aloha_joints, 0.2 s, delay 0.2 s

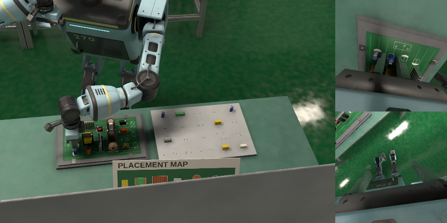R joints 128 27 -50 129 -51 115 -65, 269 -129 1149, 0 0 -100, 0 -100 0, 110. L joints 108 13 -80 71 -101 94 -13, 585 55 891, 0 0 -100, -94 -34 0, 28. Torso joints 400. Base. Camera 1500 529 2267, -64 -8 -76, -19 98 6
[1.879, 0.219, -1.394, 1.231, -1.771, 1.645, -0.229, 0.26, 2.238, 0.473, -0.878, 2.259, -0.887, 2.014, -1.134, 1.00, 0.400, 0.000, 0.000, 0.000]

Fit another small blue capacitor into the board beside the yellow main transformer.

[1.942, 0.286, -1.350, 1.339, -1.713, 1.729, -0.189, 0.26, 2.239, 0.472, -0.879, 2.258, -0.888, 2.013, -1.133, 1.00, 0.400, 0.000, 0.000, 0.000]
